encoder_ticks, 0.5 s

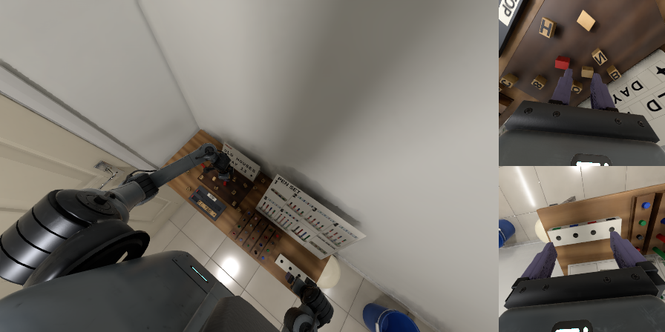R joints -47 -6 2 125 13 -78 -18, 160 -260 139, 0 0 -100, 0 100 0, 94. L joints 3 31 -19 81 -62 -55 22, 360 311 59, 0 -1 -100, 83 56 0, 34. Torso joints 663. Base. Head 37 69. Camera 205 34 970, 29 22 -93, 60 -80 0
1518,1982,2071,3472,2194,1160,1842,94,2077,2403,1830,2967,1338,1422,2303,34,663,0,0,2048,2469,2831

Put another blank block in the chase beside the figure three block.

1519,1980,2072,3472,2192,1159,1840,94,2102,2386,1823,2930,1360,1416,2299,34,663,0,0,2048,2468,2831
